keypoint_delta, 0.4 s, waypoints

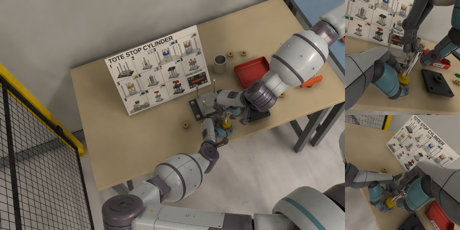R 76 1208 606, 0 100 -1, -78 1 63, 26, tips 22 35 153, 34 81 155, 9 82 155. L 71 1314 603, 64 64 42, 55 0 -84, 22, tips 21 -28 153, 23 -85 155, 9 -56 79. Base. Camera 1350, -11 89 45, 99 12 0

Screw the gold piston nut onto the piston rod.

R500502497467501481533501524t500499500i500501500m500499499 L501500501491500512507500486t502476494i503523493m500500501 B500500500
